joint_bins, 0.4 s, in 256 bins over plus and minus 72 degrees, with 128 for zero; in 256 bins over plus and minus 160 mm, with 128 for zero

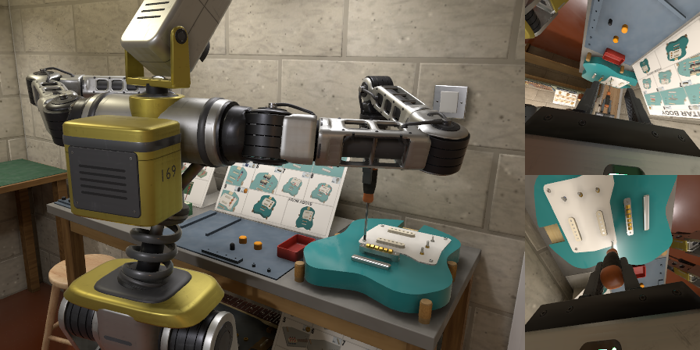R joints 78 74 -63 110 -88 106 137, 387 -360 222, 0 0 -100, -98 21 0, 29. L joints 106 57 -98 123 -57 49 -33, 359 59 264, 0 -71 -70, 100 0 0, 46. Torso joints 465. Base. Camera -687 -487 503, 90 34 -26, 36 -93 1

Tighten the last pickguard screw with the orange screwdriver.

128 128 129 128 128 128 151 0 128 128 128 128 128 128 128 108 128 128 128 128
